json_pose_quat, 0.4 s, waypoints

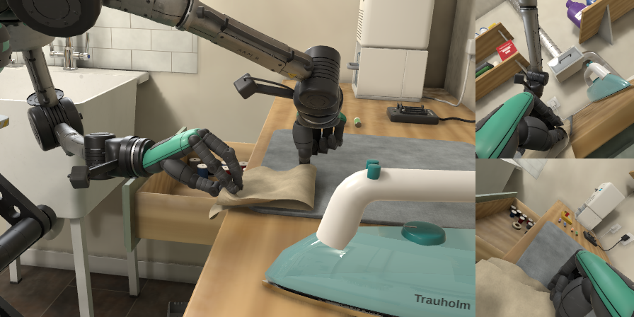R 606 109 197, 1 21 -98, 4 98 21, 0, tips 21 44 80, 17 48 125, 6 44 74, -10 40 67, -22 39 60. L 501 -28 203, 84 -16 -52, -51 9 -86, 0, tips 15 -38 125, 22 -50 126, 3 -50 127, -12 -47 121, -27 -49 110. Camera 607 -720 471, -13 94 -31, 99 15 3
{"right": {"position": [0.606, 0.109, 0.197], "rotation": [0.002, 0.021, 0.994, 0.104], "gripper": 0.000, "thumb": [0.021, 0.044, 0.080], "index": [0.017, 0.048, 0.125], "middle": [0.006, 0.044, 0.074], "ring": [-0.010, 0.040, 0.067], "little": [-0.022, 0.039, 0.060]}, "left": {"position": [0.501, -0.028, 0.203], "rotation": [0.312, -0.557, 0.670, -0.379], "gripper": 0.000, "thumb": [0.015, -0.038, 0.125], "index": [0.022, -0.050, 0.126], "middle": [0.003, -0.050, 0.127], "ring": [-0.012, -0.047, 0.121], "little": [-0.027, -0.049, 0.110]}}

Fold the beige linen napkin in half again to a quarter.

{"right": {"position": [0.607, 0.118, 0.197], "rotation": [0.001, 0.016, 0.994, 0.104], "index": [0.017, 0.047, 0.125]}, "left": {"position": [0.501, -0.025, 0.203], "rotation": [0.311, -0.555, 0.672, -0.379], "thumb": [0.017, -0.059, 0.117], "index": [0.020, -0.038, 0.120], "middle": [0.004, -0.041, 0.122], "ring": [-0.012, -0.048, 0.122], "little": [-0.028, -0.050, 0.110]}}
